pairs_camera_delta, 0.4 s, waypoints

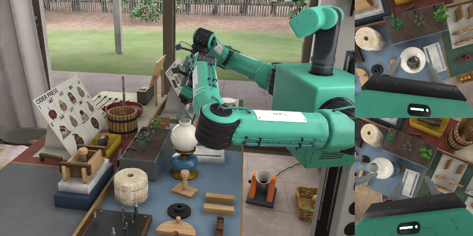R 38 -132 1465, -34 91 23, -38 -35 86, 59. L 31 -18 1317, -28 80 53, 57 -30 76, 70. Base. Camera 1532, 1 -93 -37

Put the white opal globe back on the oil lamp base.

R: position x=+0 y=+0 z=+0 | L: position x=+24 y=-46 z=-52 | base forward=+0 left=+0 turn_left=+0.0
